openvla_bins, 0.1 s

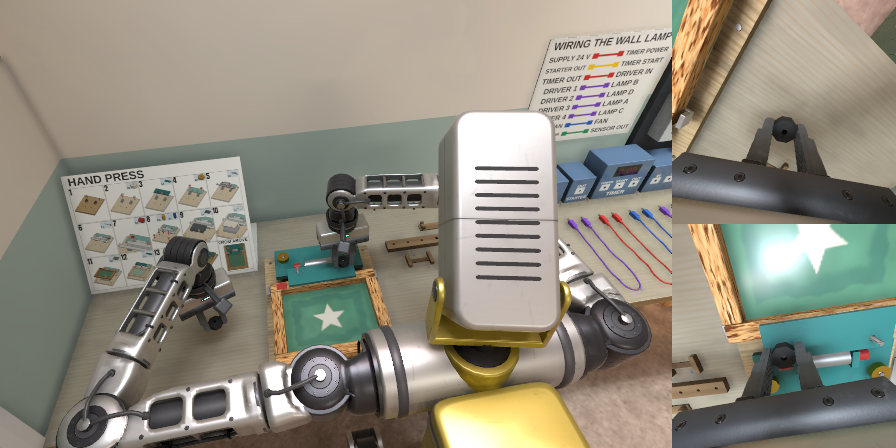R 17 88 961, 2 73 68, -97 19 -17, 27. L -259 207 854, 3 73 68, -84 39 -38, 27. Base. Camera 814, -3 -73 -68

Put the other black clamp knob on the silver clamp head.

128 128 128 129 157 155 37 128 128 128 128 128 128 38 128 128 128
